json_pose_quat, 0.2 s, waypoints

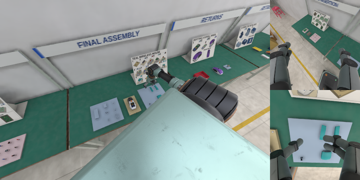R 410 -519 87, 4 -4 -100, -22 -98 3, 52, tips 0 -41 141, 12 27 131, -12 29 132. L 305 376 701, 63 38 -68, 39 -91 -14, 126, tips 0 75 145, 12 -74 147, -12 -74 147. Base. Head -42 56. Camera 104 -49 814, 42 -37 -83, -67 -74 0
{"right": {"position": [0.410, -0.519, 0.087], "rotation": [0.017, 0.994, -0.109, 0.023], "gripper": 0.052, "thumb": [0.000, -0.041, 0.141], "index": [0.012, 0.027, 0.131], "middle": [-0.012, 0.029, 0.132]}, "left": {"position": [0.305, 0.376, 0.701], "rotation": [0.141, -0.902, -0.159, -0.377], "gripper": 0.126, "thumb": [0.000, 0.075, 0.145], "index": [0.012, -0.074, 0.147], "middle": [-0.012, -0.074, 0.147]}, "base": [0.000, 0.000, 0.000], "head": [-0.733, 0.976]}

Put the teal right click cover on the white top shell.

{"right": {"position": [0.410, -0.551, 0.067], "rotation": [0.005, 0.991, -0.137, 0.005], "gripper": 0.037, "thumb": [0.000, -0.029, 0.130], "index": [0.012, 0.023, 0.131], "middle": [-0.012, 0.023, 0.130]}, "left": {"position": [0.305, 0.376, 0.700], "rotation": [0.141, -0.902, -0.160, -0.376]}}
